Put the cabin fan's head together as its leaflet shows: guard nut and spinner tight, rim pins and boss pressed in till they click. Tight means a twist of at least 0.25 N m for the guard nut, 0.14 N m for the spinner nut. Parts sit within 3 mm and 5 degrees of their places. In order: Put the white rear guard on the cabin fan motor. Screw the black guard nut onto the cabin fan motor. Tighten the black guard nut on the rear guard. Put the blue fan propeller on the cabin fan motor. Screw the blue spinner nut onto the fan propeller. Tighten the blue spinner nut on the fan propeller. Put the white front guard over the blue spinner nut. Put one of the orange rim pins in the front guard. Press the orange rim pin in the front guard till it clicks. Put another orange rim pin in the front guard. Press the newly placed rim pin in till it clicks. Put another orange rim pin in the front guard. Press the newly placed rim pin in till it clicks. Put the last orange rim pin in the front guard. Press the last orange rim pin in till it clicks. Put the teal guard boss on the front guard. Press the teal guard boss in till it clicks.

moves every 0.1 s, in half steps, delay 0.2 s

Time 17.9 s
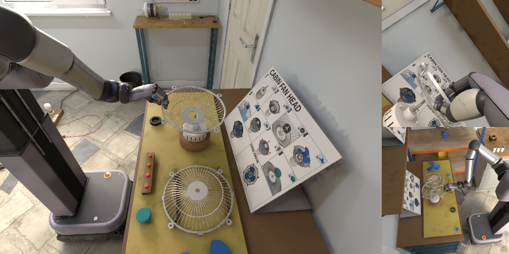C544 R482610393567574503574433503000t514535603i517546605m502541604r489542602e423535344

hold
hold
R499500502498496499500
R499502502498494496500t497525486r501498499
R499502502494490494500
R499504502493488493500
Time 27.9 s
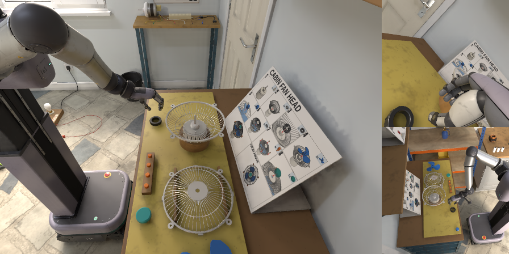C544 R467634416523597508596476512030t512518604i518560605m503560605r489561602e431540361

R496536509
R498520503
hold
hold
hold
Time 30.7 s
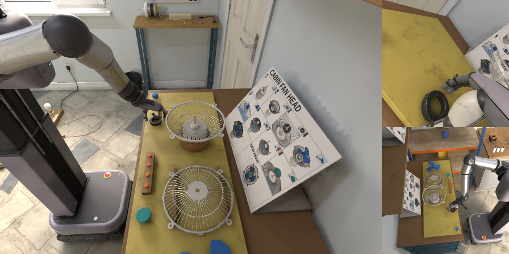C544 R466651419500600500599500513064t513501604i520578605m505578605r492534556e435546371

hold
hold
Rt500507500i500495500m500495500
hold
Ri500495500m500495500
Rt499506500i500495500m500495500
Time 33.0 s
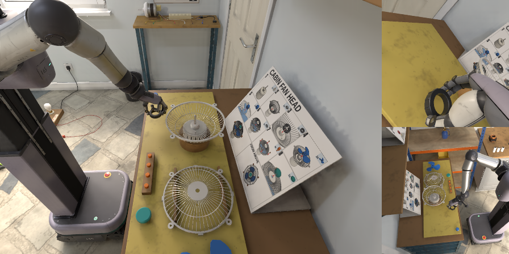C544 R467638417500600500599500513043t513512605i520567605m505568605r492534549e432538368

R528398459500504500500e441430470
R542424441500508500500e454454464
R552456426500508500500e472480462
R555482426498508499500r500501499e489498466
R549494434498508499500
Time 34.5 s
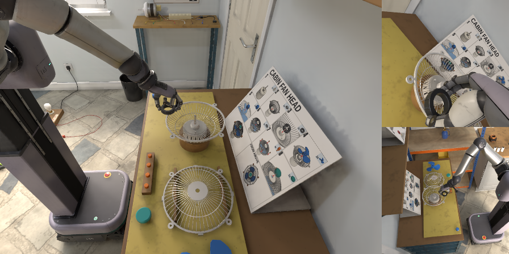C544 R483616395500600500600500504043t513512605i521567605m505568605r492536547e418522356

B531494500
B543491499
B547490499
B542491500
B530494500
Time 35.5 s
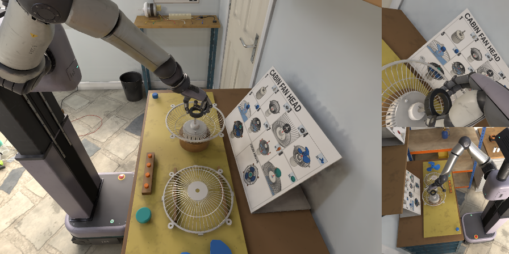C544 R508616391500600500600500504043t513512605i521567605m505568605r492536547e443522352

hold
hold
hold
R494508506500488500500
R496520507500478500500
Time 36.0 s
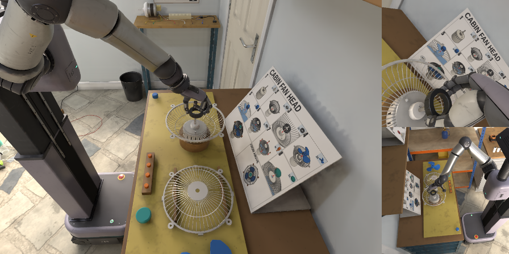C544 R508616391500600500600500504043t513512605i521567605m505568605r492536547e443522352

R497532505500478500500
R498536503
R498532503
R498524503
R499514502
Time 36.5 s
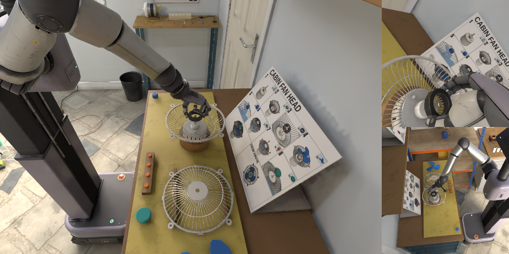C544 R507622392500600500599500515043t513512605i521567605m505568605r492536547e445525351

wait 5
R498498503
hold
hold
R498502503
R497506501
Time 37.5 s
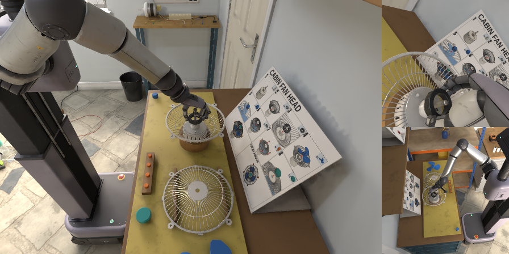C544 R507625392500600500599500515043t513512605i521567605m505568605r492536547e447528350

R497510501
R499512502
R499512502
R499510502
R499510502
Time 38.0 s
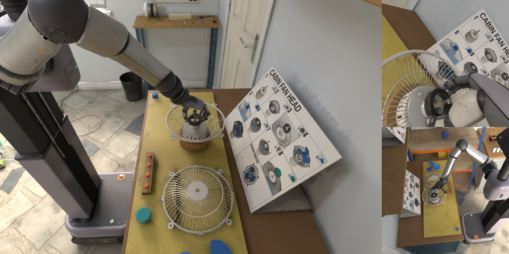C544 R507626392500600500599500515043t513512605i521567605m505568605r492536547e447529349

R499510502
R499512502
R499510502
R499508502
R499506502
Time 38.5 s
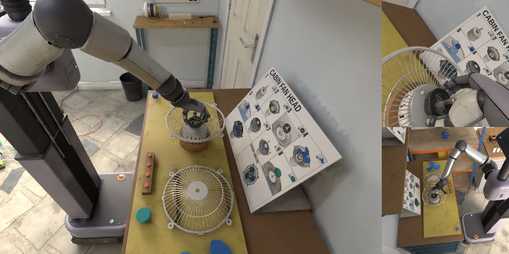C544 R507629392500600500599500515043t513512605i521567605m505568605r492536547e449531349

Ri498492500
hold
R498498503
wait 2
R499500502498504499500
R499500502498512499500t501513498i499493499m501494499
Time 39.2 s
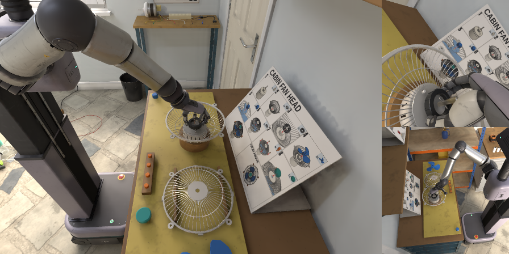C544 R507630392500600500599500515043t512512605i520567606m505568605r492536547e449533349

R499500502499548502500i499494499m501495499
R499500502499588502500t501512498e519504547
R499498502500616500500
R499498502498626499500
R499498502498628499500t502512499
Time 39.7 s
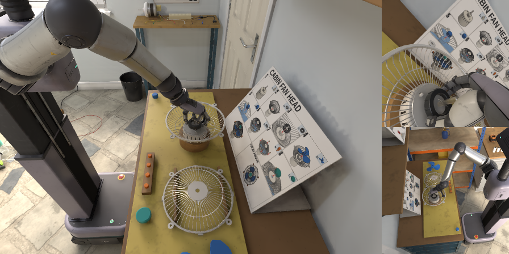C544 R508630392500600500598500482044t512511604i520567605m506568605r492536547e451533353

R499498502500628500500
R497498501500628500500
R497498501500628500500
R496498502499628502500
R496498502499628502500
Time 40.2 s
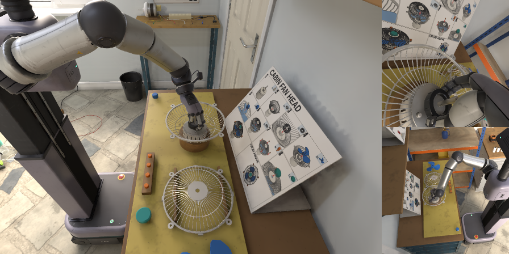C544 R508630392500600500540500408044t512511604i520567605m506568605r492536547e457539368

R496498502500628500500
R496498502500628500500t502511499i499495500m500496500
R496498502500628500500
R496498502500628500500
R497498501500626500500i499494499
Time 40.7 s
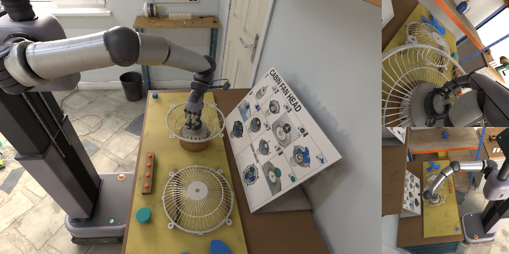C544 R508631392500600500446500416044t513511605i520568606m506568605r492536547e461554377

R497498501500626500500
R497498501500628500500
R497498501500628500500t499511498
R497498501500628500500
R497498501500628500500
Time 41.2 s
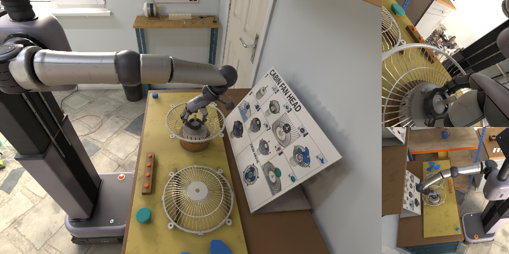C544 R508631392500600501400500498044t514511605i520567605m506568606r492536547e463569377

R496498502500630500500
R498496503500630500500e460494348
R498496503500630500500
R499494502501630498500
R499494502501630498500t503513499i500496500
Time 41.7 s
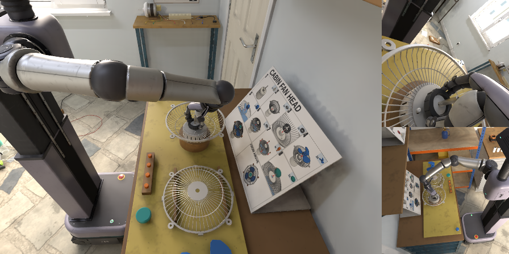C544 R507631392500600500442500581044t511510604i520566605m506567605r492536547e460563352

R498496503501628498500
R498496506501628498500e462416467
R497498508501628498500
R494498508503622499500
R496496507503616499500
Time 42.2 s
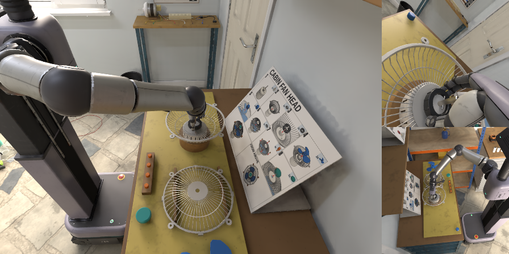C544 R508631392500600499535501594044t512511604i520567605m506568606r492536547e449555331

R498494499501588498500
R502494497497550498500t507512499m500496499
R502494497497520498500
hold
hold
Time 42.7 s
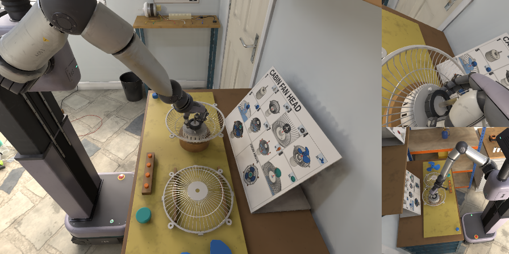C544 R507631392500600500586500552044t511511604i520567606m506568606r492536547e449528356

R499496502498496499500t502510499
R499496502498494499500t500505500i499498500m500498500
R499496502498492499500t499500500i500501500m500501500
R498496503500486500500t499498500i500502500m500502500
R496498507500454500500t499497500i500503500m500503500
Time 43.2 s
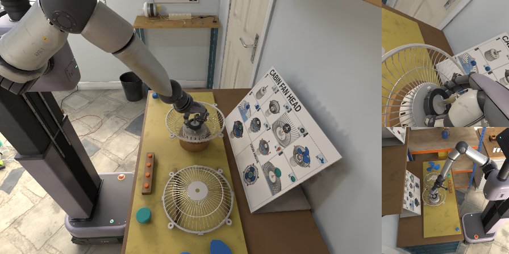C544 R507631392500600500585500553045t514511605i520568606m505568606r492536547e449528357

R496500507500418500500t499496500i500504500m500504500e494610351
R501500498500392500500t500495500i500505500m500505500r500499503e491648352
R505496489500378500500t500495500r500498505
R502496489501370498500t499497500r500498506
R499496494503366499500t499500500r500499505
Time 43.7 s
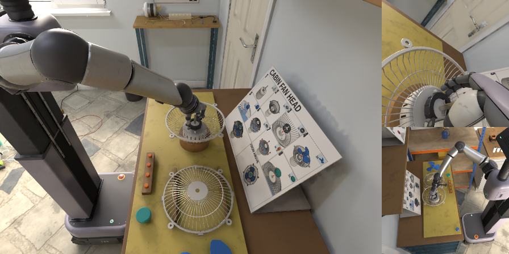C544 R507631393500600499550501587056t513505605i520573606m505573606r492535548e449542337

R497498501503366499500
R496500502502366501500t500501500r500500502
R497500505502366501500
R497500505499364502500r500500501
R497498505499364502500
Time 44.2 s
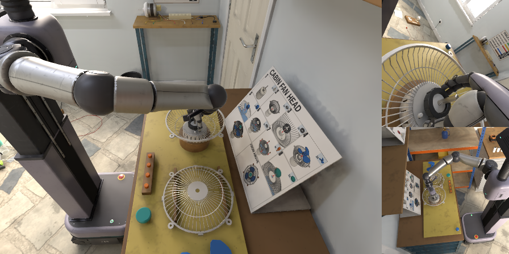C544 R508631391501600500453500588058t512504605i520574606m505575606r492534555e456563341

R495496504497366501500
R495496504498366499500
R495496504498366499500
R498496503497364501500
R499496502496364499500e499454526
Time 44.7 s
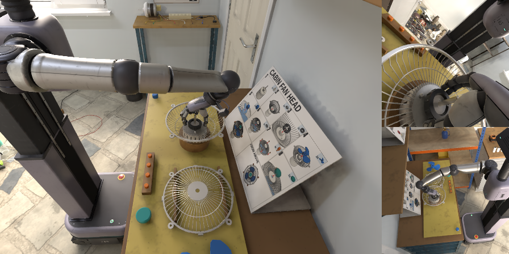C544 R508631392500600502400500507058t512504605i520574606m505575606r492534555e463571370

R499498502497366498500
R498498499498366499500
R498498499500366500500
R498498499500366500500
R498498503500368500500
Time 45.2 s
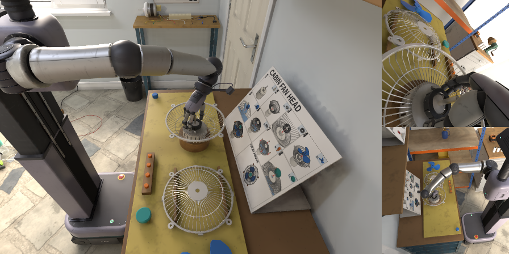C544 R508631392500600500442500418058t512504605i520574606m505575606r492534555e462562375

R496498502500368500500
R496498502500368500500
R496498502500366500500
R496498502500366500500
R496498502500368500500
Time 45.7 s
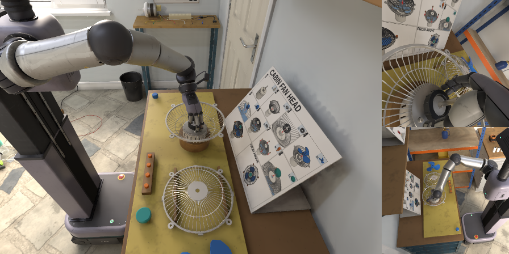C544 R508631392500600500539500408058t512504605i520574606m505575606r492534555e460547365

R496498502500368500500
R496498502500368500500e460488408
R496498502500366500500
R497500501500368500500
R500498500501400498500
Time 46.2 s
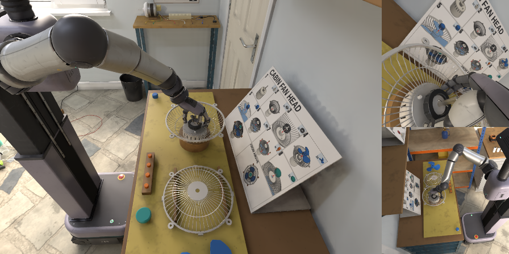C544 R507631392499600499599501485058t512504605i520574606m505575606r492534555e453540347

R502496501502444497500
hold
hold
R500498500500500500500
hold
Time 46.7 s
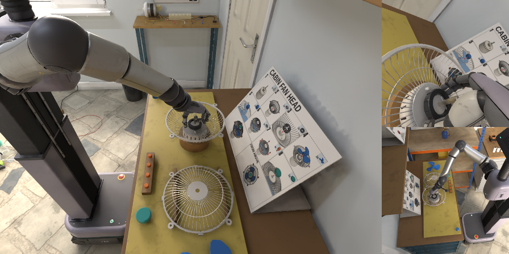C544 R507631392501600500592499539058t512504605i520574606m505575606r492534555e448538340

hold
R498498503500504500500t500501500m500498500
R498500503500506500500t500504500i500497500m500495500
R498500503500508500500
R499500502500508500500t500504500i500496500m500495500
R499498502500508500500t500504500i500496500m500495500
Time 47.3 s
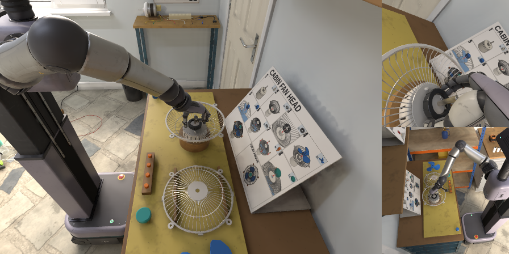C544 R507631392500600500593500538056t513505605i520574606m505573606r492534555e448538339

R499498502500508500500t500504500i500496500m500494500
R498498503499508502500t500504500i500496500m500494500
R498498503500516500500t500499500i500495500m500499500
R498498503500550500500t500501500i500499500m500498499
R499500502500590500500t501505500i500499500m500496499r500500499
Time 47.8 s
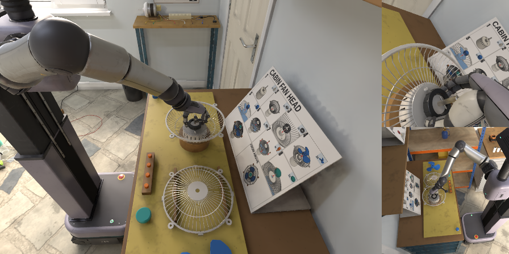C544 R508631392500600500595500532046t513509605i520568606m505567606r492534555e448539339

R499500502497618501500t501510499i499497499m500493498r500500497
R499498502498630499500t501510499i499495499e539514575
R499498502498632499500t500511499i499495499m499493498
R497498501498634499500r500500498
R497498501498632499500r500500498
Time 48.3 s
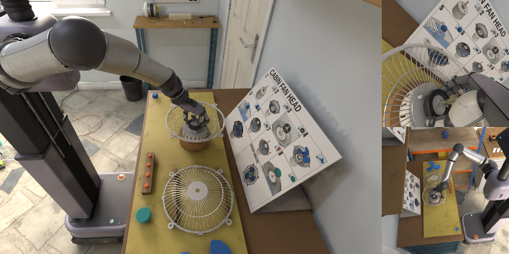C544 R508631392499600500595501469044t513510605i520567605m506567605r492534553e453541348

R496496502498632499500r500500498
R496496502500632500500
R496496502500632500500r500500498
R496498502500632500500
R498496503499632502500
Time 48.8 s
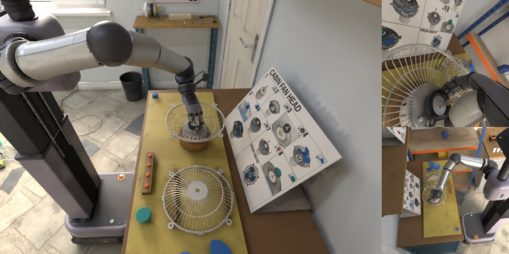C544 R508631392500600500524500403043t512510605i520566605m505566605r492534550e460549365

R498496503500632500500r500501498
R498496503500632500500
R498496503498632499500
R498496503500632500500
R498496503500630500500m500492499r500501499
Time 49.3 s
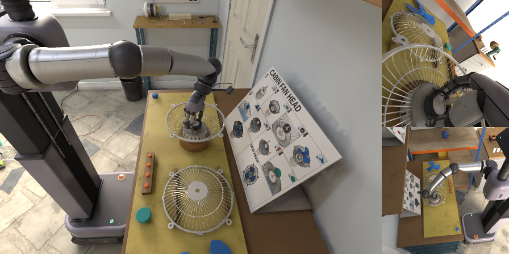C544 R508631392500600501430500428043t512511605i520567605m505567605r492535548e463563375

R499496502500632500500
R499496502500632500500
R499496502500632500500
R499496502500632500500
R499496502500634500500e463470354
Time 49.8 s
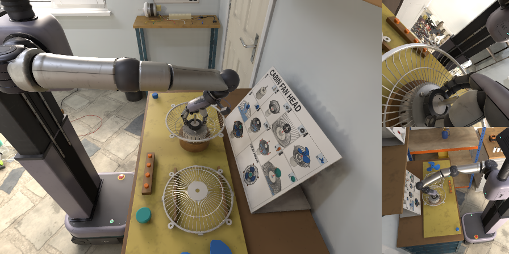C544 R507631392500600501402500520043t513511605i520567605m505567606r492536547e463571370

R499496502500634500500
R499496502501634498500
R499496502501634498500
R499496502501634498500
R499496502501630498500
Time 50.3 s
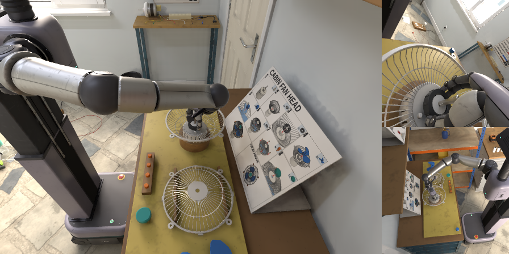C544 R508631392500600499464501593043t513511605i520567605m505567606r492536547e456564341

R497496505501628498500t499510499e475386505
R496498507501618498500
R496498507503610499500
R498496499501592498500
R502494494499560497500t505512499i500498500
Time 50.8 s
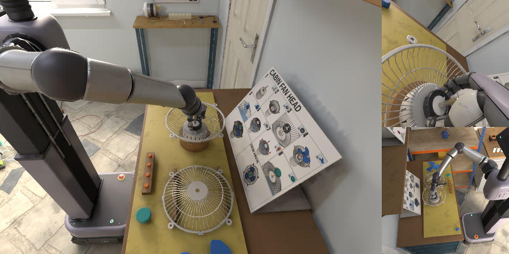C544 R507631393499600499564501577043t510509604i520565605m505566606r492536547e449538342

R500494493
hold
hold
hold
hold
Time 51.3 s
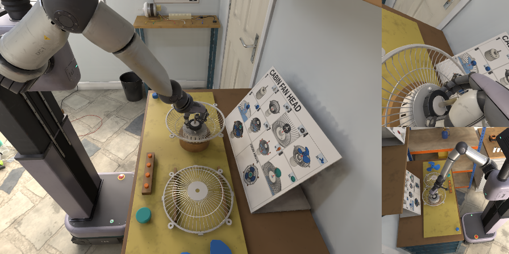C544 R508631392500600500586500551043t512510605i520566605m505566606r492536547e449528357

R498496503498498499500t499507500i500497500m500495499
R499496502500496500500t500502500i500499500m500499500
R497494501500492500500t500499500i500501500m500501500
R496496502500486500500t500498500i500503500m500503500
R496498507499456502500t500497500i500504500m500504500
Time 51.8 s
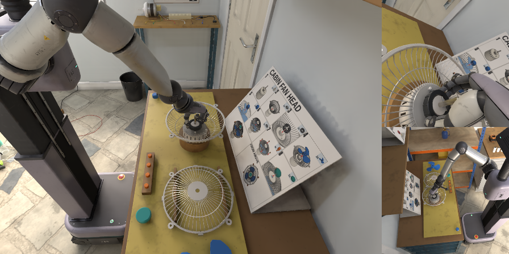C544 R508631392500600500585500552044t513510605i520566605m505567606r492536547e449528357

R496500507499424502500t500495500i500506500m500507500r500500501e492608355
R501500498500396500500t500495500i500505500m500506499r500499504e491652349
R503498488501380498500t500497500
R503496488501372498500m500501499r500499505
R499496494503368499500t499501500r500499505
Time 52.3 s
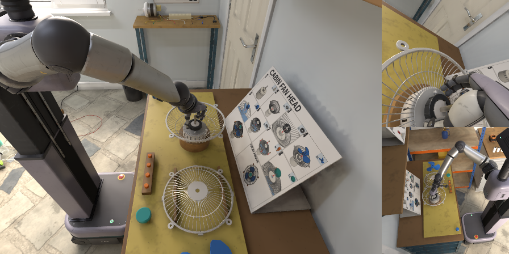C544 R507631393499600499559501581056t513505605i520572605m505574606r492535548e449543337

R498498503503366499500
R495498504502364501500r500500503
R496500502502364501500
R496498502500366500500r500500501
R497498505500366500500
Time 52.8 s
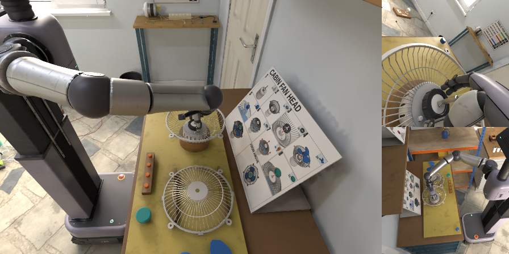C544 R508631391501600500464501593057t512504605i520573605m505575605r492534554e456564341

R497498505497366501500
R495498504497366501500
R495496504497366501500
R498494503497366501500
R500496500497364498500e500456524
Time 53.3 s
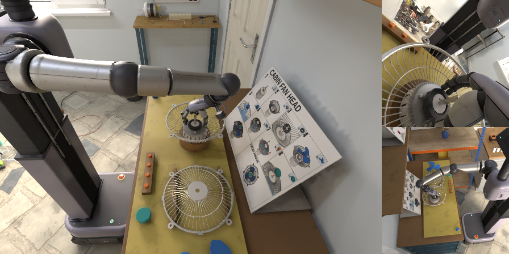C544 R508631392500600502402500519057t512504605i520573605m505575605r492534555e463572370

R500496500497364498500
R498498499498366499500
R496498499498366499500
R497498501500368500500
R497498501500368500500
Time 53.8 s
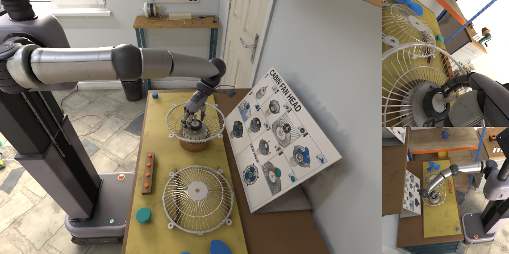C544 R508631392500600501433500426057t512504605i520573605m505575605r492534555e463563375

R497498501500368500500
R497498501500366500500
R496498502500366500500
R496498502500368500500
R495498504500368500500
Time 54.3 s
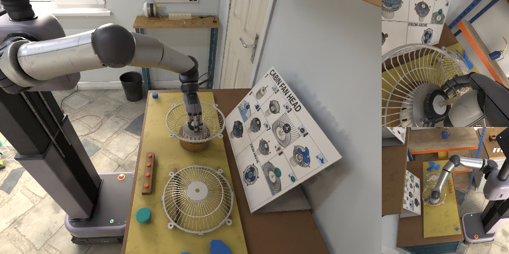C544 R508631392500600500527500404057t512504605i520573605m505575605r492534555e460548364

R496498502500368500500
R496498502500368500500
R496498502500368500500e459494417
R496500502500368500500
R499498502501394498500
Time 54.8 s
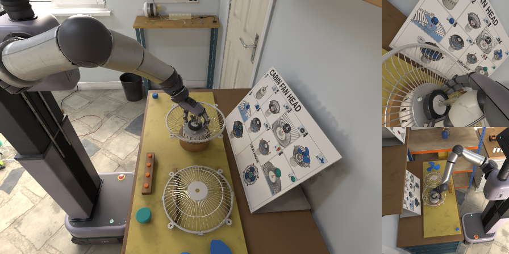C544 R508631392500600500596500472057t512504605i520573605m505575605r492534555e453540348

R503496499501438498500
hold
hold
hold
hold
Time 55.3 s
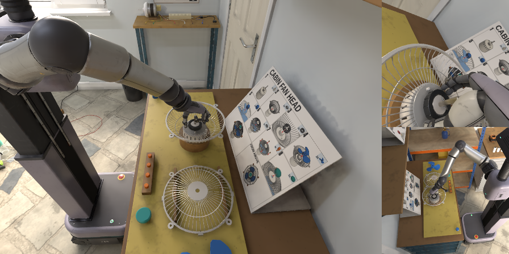C544 R507631392500600500592500539057t512504605i520573605m505575605r492534555e448538340

R499498502
Rt500503500i499495500m500495500
R498500503500504500500
R498500503500506500500t500504500i500495500m500495500
R497500501500508500500t500503500i500495500m500495500
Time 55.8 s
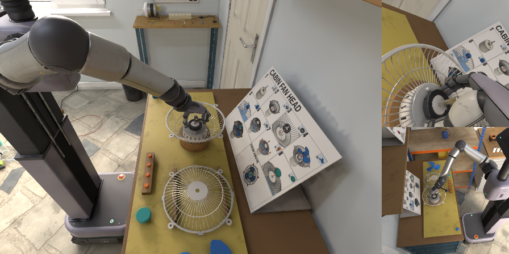C544 R508631392500600500592500538054t512506605i520571605m505572605r492534555e448538340

R497498501500508500500t500504500i500495500m500495500
R497498501500508500500i500499500m500498500
R497498501500508500500t500504500i500501500m500501500
R497498501500508500500t500503500i500498500m500498500
R496498502500518500500t501507499i499495499m500495499r500500498
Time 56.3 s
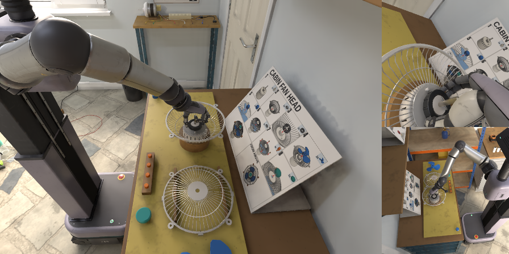C544 R508631392500600500594500533046t512509605i520568605m505568605r492534555e448539339

R498498503500554500500t501508499i499493499m500493499
R498500503500594500500r500500497
R498498503498620499500t501509499i499493499m500493498e536514558
R498498503498630499500m500494499r500500498
R499498502498634499500t502509499r500500498
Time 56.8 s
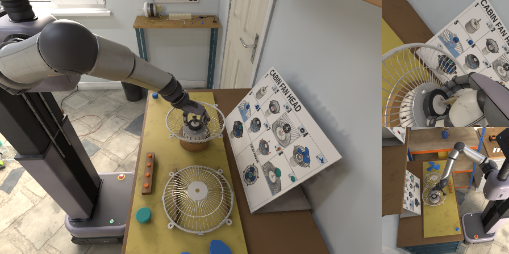C544 R508631392499600500600501496044t512511604i520567605m505567605r492534553e450540342

R496496502498634499500r500500498
R496496502500634500500
R496496502500634500500t502510499r500500498
R498496503500634500500
R497496505499632502500
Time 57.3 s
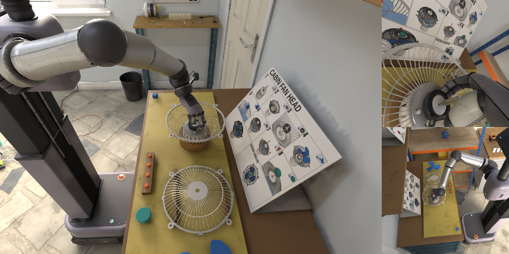C544 R508631391500600500550500413044t512510604i520566605m505566605r492534550e458545359

R497496505499632502500r500501498
R497496505500632500500
R498496503500632500500
R498496503500632500500
R498496503500632500500r500501499
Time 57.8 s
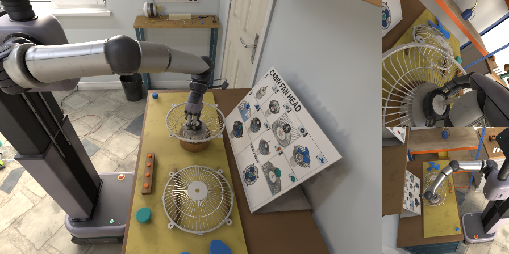C544 R508631392500600501444500417044t512510604i520566605m505567605r492535548e462561373

R497496501500632500500
R497496501498632499500
R498496499498632499500
R498496499500632500500
R498496499500632500500
